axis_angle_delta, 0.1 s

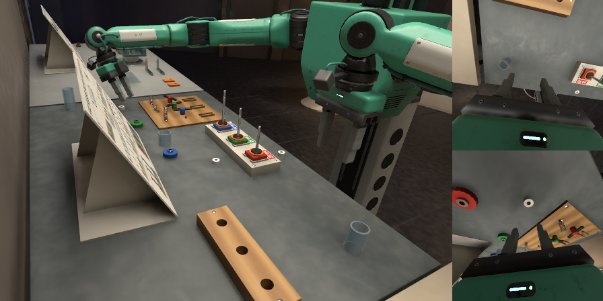R 659 -467 56, -33 33 -88, -70 -71 0, 40. L 435 298 184, 0 0 -100, 0 -100 0, 57. Base. Camera 888 659 453, -45 -76 -48, -88 47 7

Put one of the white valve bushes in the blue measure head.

right position: 1.4 -2.7 -0.8; rotation: -0.88 -0.48 0.08 0.8
left position: 0.0 0.0 0.0; rotation: -0.95 0.32 0.01 0.1
base: 0.0 0.0 0.0
